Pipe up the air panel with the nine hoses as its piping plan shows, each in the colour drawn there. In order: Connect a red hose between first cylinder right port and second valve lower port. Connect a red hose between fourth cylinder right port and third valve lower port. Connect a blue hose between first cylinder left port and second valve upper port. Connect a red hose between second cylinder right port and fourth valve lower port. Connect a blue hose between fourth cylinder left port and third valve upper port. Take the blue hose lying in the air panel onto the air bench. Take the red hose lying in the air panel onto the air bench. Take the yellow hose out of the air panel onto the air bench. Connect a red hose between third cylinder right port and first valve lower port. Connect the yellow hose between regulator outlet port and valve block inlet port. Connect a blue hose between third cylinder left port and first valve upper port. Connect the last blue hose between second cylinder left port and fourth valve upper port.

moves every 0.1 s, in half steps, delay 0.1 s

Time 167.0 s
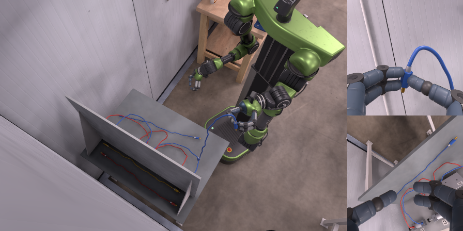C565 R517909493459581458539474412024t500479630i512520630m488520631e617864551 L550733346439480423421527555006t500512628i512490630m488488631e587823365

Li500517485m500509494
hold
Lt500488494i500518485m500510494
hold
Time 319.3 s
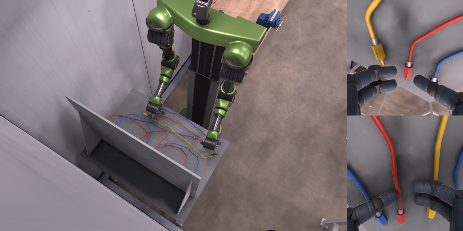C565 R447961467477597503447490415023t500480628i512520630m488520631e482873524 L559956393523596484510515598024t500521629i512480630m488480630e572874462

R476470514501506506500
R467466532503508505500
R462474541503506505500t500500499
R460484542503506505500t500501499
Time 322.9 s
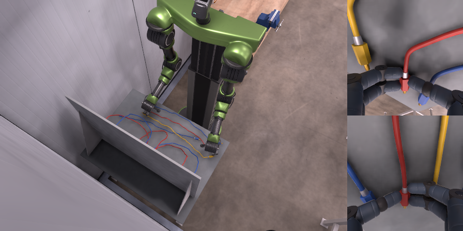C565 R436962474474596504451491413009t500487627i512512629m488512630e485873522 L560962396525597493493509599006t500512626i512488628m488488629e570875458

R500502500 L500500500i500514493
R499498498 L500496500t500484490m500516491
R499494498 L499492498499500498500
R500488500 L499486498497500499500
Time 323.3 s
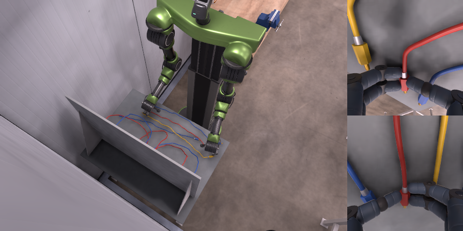C565 R436962474474596505451491413009t500486628i512512629m488512630e485873523 L559962396525597493493509599004t500510624i512488629m488488630e570875458

R500482500 L500480500495500498500t500485491
R501474502498500501500t500503499i500498499 L501472502493500499500t500488493i500512493m500514492
R501466502m500497499 L502464504491500500500t500490494i500511494m500512493
R501468502t500504498i500497499 L501466502491500500500t500489494m500513493
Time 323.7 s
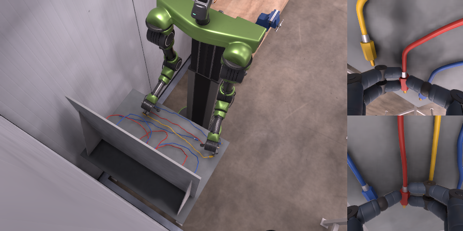C565 R436959473473596504451490413008t500487628i512512630m488511630e486873523 L559959395526596491493512599004t500510625i512488629m488488630e571875460

R501478502m500496498 L501476502
Rt500505498i500497499m500495498
Ri500496498m500494497
Rt500506497
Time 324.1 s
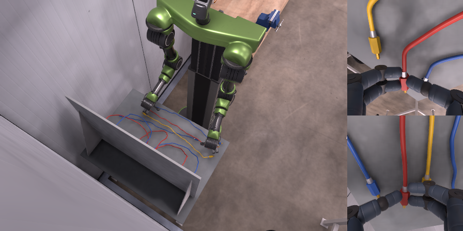C565 R436955474473596504451490413007t500487628i512512630m488511631e487872525 L559955395526596488493515599005t500510626i512488630m488488631e572874463

Ri500495498m500493497
Rt500507496m500493496
R507490505496500502500i500494497 L498490501496504500500
R516474510493498504500 L496472500491510500500
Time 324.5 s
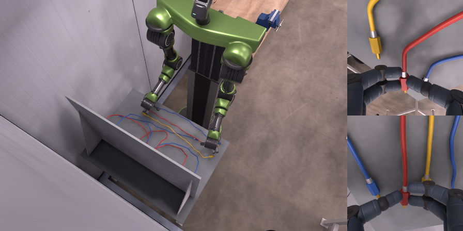C565 R436955474473596504451490413006t500488628i512512630m488511631e487872525 L559955395526596487493515599005t500510626i512488630m488488631e572874463

R529450517488496508500t500508496m500492496 L490450503482520500500
R537428522483494511500 L484428503476530501500
R543410519479494512500t500509495i500493496m500491495 L478416504472536503500
R542400513478494513500 L472410503470538503500
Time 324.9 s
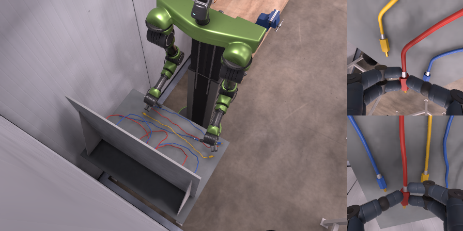C565 R440947476469595497454482413006t500489627i512512630m488511631e490869532 L557947395524594476504524597005t500510626i512488630m488488631e575872468

R536402500478490513500t500509495i500492496m500489494 L468410503471540505500
R526412489478484511500t500509494i500491495 L464414500471542505500
R515426481482476509500t500510494 L459418498472542507500
R508438476485472505500i500490495m500488493 L455420495472542507500
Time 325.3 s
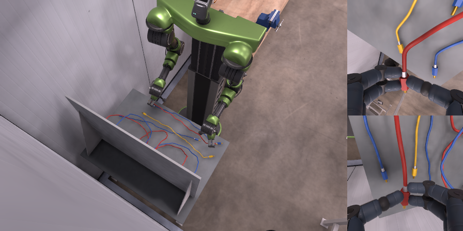C565 R446931475463591482462468413005t500489627i512512630m488511631e490862549 L551931395512588455526541587005t500510626i512488630m488488631e587868476

R503446474487468504500t500510494 L451424495473542509500
R500450469487464504500t500511493i500490494 L449428496476544510500
R497452466488464504500i500489494m500487492 L445434496477544511500
R495454462488462504500t500512493 L439438494478544511500
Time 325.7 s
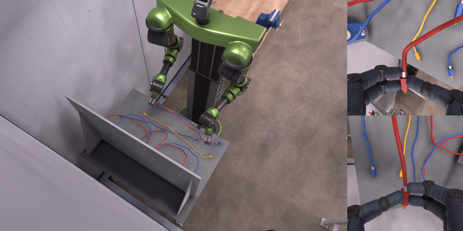C565 R446923471465589470477461411005t500490627i512511630m488511631e490860552 L544921394498582443541553574005t500510626i512488630m488488631e594865477

R490456456490464503500 L436442492478544511500
R486458453490462503500t500513492i500488493m500486491 L430446490481546512500
R481460449492462502500 L426452490484548512500
R480462445491462500500 L422460487486548512500
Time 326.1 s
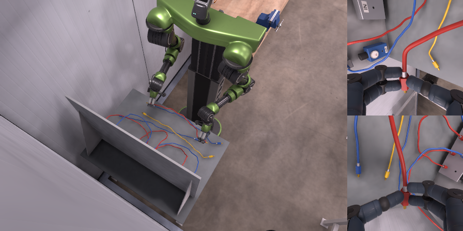C565 R445916464472587459496456410004t500490627i512511630m488511631e491860551 L533911392478575437554563556005t500510626i512488630m488488631e600864474

R478464442494464501500 L418466487486548512500
R474466439494464501500 L415472486489548510500
R473468435496462500500 L412480485491550509500
R472470434496462500500 L409486483493550508500
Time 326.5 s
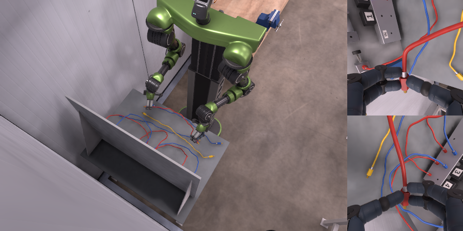C565 R441910454481585451515453413004t500490627i512511630m488511631e492864544 L520906390458568440562570536005t500510626i512488630m488488631e600866471

R470472430498462501500 L407496483494550505500
R467474429500462500500 L404502481496550504500
R466476427501462502500 L404512481498550501500
R464480426501462502500 L405520480499552498500
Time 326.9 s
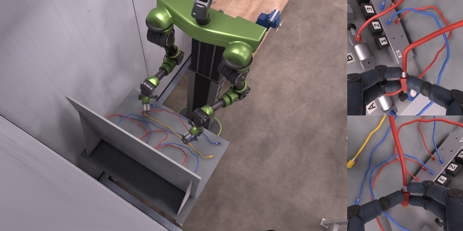C565 R437906443492584447533452419004t500490627i512511630m488511631e489869533 L504905388441565452567572516005t500510626i512488630m488488631e593869465

R464482426504462503500 L407530479497552495500
R465484428504462503500 L407538479498550492500
R465484428504462504500 L412546479498548487500t500487491i500514492m500515491
R466486430505464506500 L414554480497548486500t500485489i500515491m500516490
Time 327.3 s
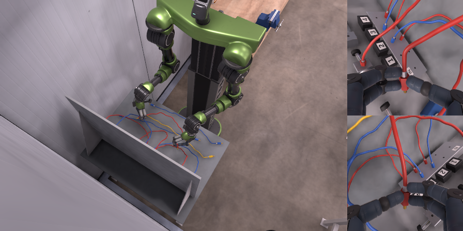C565 R431903431502585448550454427004t500490627i512511630m488511631e482874519 L489910385432567470571570495005t500510626i512488630m488488631e582874457

R465490433506464508500 L421562479496548482500t500483488i500517490m500518489
R465492435509464509500 L426570481495546480500
R467494438510464511500 L433578482493544477500
R471496441508464512500 L440584483491542473500
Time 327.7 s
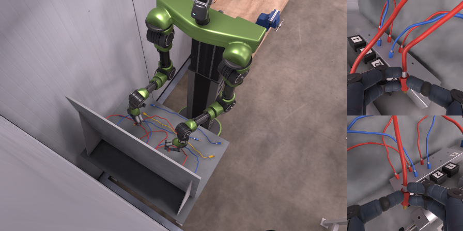C565 R425902419509588453567460438004t500490627i512511630m488511631e473876504 L475922381434574488574561472004t500510625i512488630m488489631e567876445

R473498444509466513500 L447590484489540472500
R473500449508466516500 L454594485486538471500
R476502456508468516500 L463594485484534472500
R480504463508472516500 L473588486482532473500
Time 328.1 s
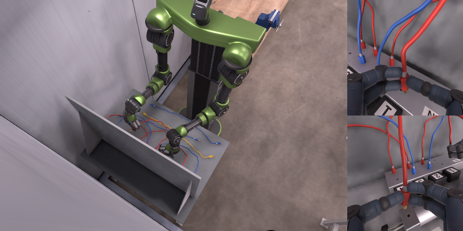C565 R421902411511590459579467449004t500490627i512511630m488511631e469876497 L467936379443582495575549455004t500510626i512488630m488489631e559876439

R486504471507476514500 L481576489484526477500
R490504480504482513500 L488560495487520482500
R494502487503488510500 L496542496489512487500
hold
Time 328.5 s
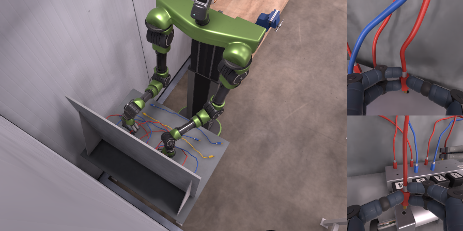C565 R418903407509593464588475459004t500490627i512511630m488511631e467875492 L464948377453588496572536441004t500510625i512488630m488489631e550874434

Lt500486491i500514492m500515491
R503498501 Lt500488493i500512493m500513492
L501500502
hold
hold
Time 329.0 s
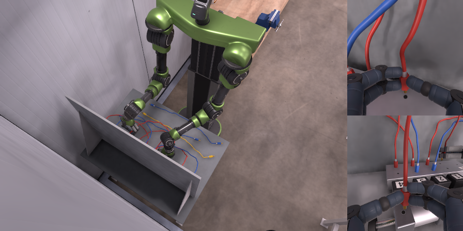C565 R418903406508593464589477460004t500490627i512511630m488511631e467875492 L464950377455589495572533439004t500510626i512488630m488489631e549874434

hold
hold
L503496501
R504498503
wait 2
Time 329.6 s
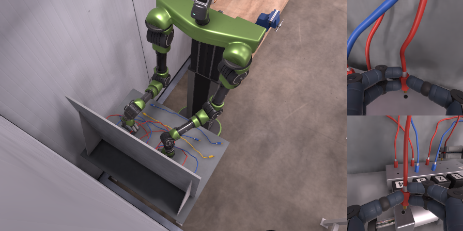C565 R418903406508593464589477460004t500490627i512511630m488511631e467875492 L464950376455589495572533439004t500510626i512488630m488489631e549874434

R503498501
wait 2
R496498497506498495500 L498500496
R491498491513498491500 L494500492
R487496487518498487500 L491500487500502500500
R488496484518498487500 L490500485
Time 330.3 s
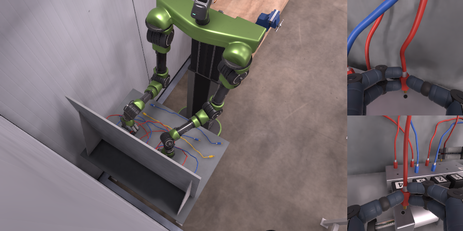C565 R418903406510594467589476460004t500490627i512511630m488511631e465875490 L464950376455589495572533439004t500510626i512488630m488489631e548874433

R488496486515498490500 L491502487
R492496488 L492500488
R496496491 L493496490498500501500
R496498491 L495496489
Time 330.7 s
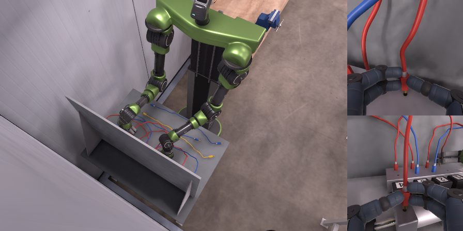C565 R415903403516596475587474459004t500490627i512511630m488511631e461873482 L462951373455589495572533439004t500510626i512488630m488489631e546873431

R495498489 L497496490
R495498489 L496496488
R496498491
Rt500515490i500486492m500484490 L496496493t500486491i500514492m500515491
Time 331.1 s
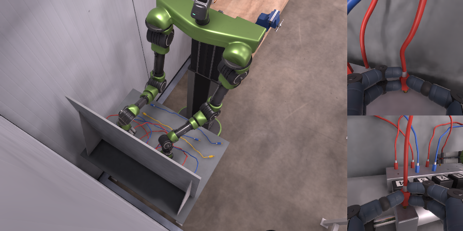C565 R415903402516596476587475459004t500490627i512511630m488511631e460873480 L461950372455589495572533438004t500510626i512488630m488489631e545873430

R497498495498500501500t500517488i500485490m500482488 Lt500484489i500515491m500516490
R497498495t500518486i500483489m500480487 Lt500483487i500517489m500518488
hold
hold
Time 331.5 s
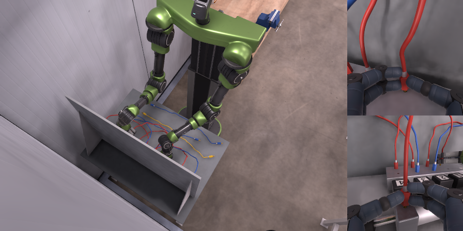C565 R414903402516596476587474459004t500490626i512511630m488511632e460873480 L461950372455589495572533438004t500510626i512488630m488489631e544873430

R496496491 L496496491
R493496486 L493494486
R490494480 L490492480
R488492479 L489492477
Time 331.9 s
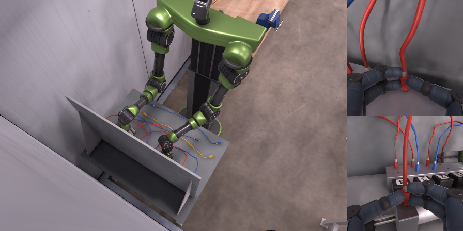C565 R414903401516596476587474459004t500490626i512511630m488511632e459872479 L461950371455589495572533438004t500510626i512488630m488489631e544873430

R486492476 L487490473
R481492471 L482490469
R480492469 L481492467
R480492469 L480492468
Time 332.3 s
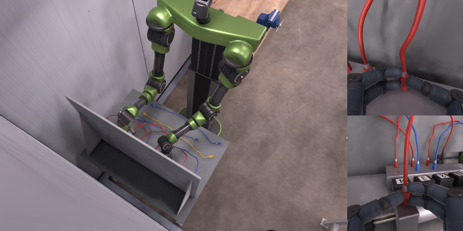C565 R413903400517596476587474459004t500490627i512511630m488511632e458872477 L461950370455589495572532438004t500510625i512488630m488488631e542872428

hold
R486492476
R492494484 L491494487
R499496494 L496496497
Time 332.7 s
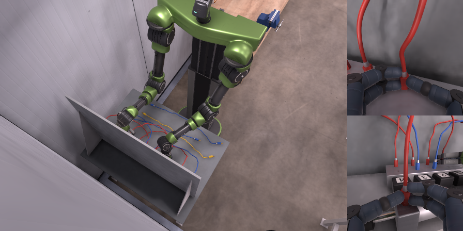C565 R413903400517596476587474459004t500490627i512511631m488511632e458871476 L460950369456589495572532438004t500510625i512488630m488488631e541871427

R502498499 L501498502
R504498503 L503498505
L503498505
hold
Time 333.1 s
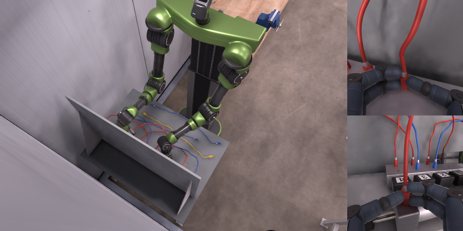C565 R413903400516596476587474459004t500490626i512511630m488511632e459872478 L460950370455589495572533438004t500510625i512488630m488488631e542872429

hold
Lt500486491i500515492m500516490
Lt500487492i500513493m500514490
Lt500485491i500515492m500516490
Rm500481487 Lt500487492i500513493m500514491
R502498499t500512491i500489492m500487490 L501500502t500492495i500509495m500509493
